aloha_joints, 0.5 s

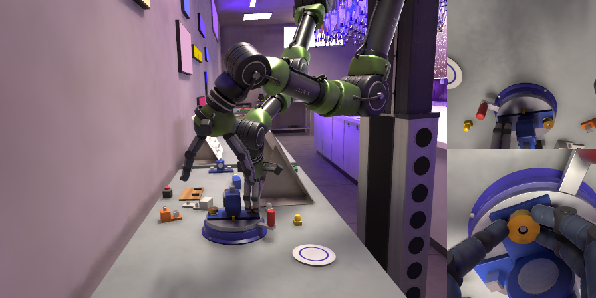R joints -44 36 34 -11 -108 -16, 448 108 73, 0 0 -100, 50 87 0, 20, tips 0 -19 145, 12 17 146, -12 18 147. L joints 16 16 93 28 -80 136, 600 320 233, 0 0 -100, 86 -50 0, 126, tips 0 75 145, 12 -74 147, -12 -74 147. Torso joints 842. Base. Camera 743 989 415, -23 -96 -18, -97 24 -4
[0.285, 0.278, 1.622, 0.493, -1.398, 2.369, 1.00, 0.000, 0.075, 0.145, 0.012, -0.074, 0.147, -0.012, -0.074, 0.147, -0.772, 0.627, 0.589, -0.190, -1.888, -0.271, 0.16, 0.000, -0.019, 0.145, 0.012, 0.017, 0.146, -0.012, 0.018, 0.147, 0.842, 0.000, 0.000, 0.000]

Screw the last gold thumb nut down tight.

[0.285, 0.278, 1.621, 0.493, -1.398, 2.369, 1.00, 0.000, 0.075, 0.145, 0.012, -0.074, 0.147, -0.012, -0.074, 0.147, -0.771, 0.623, 0.597, -0.190, -1.892, -0.272, 0.23, 0.000, -0.023, 0.145, 0.012, 0.021, 0.146, -0.012, 0.024, 0.147, 0.842, 0.000, 0.000, 0.000]
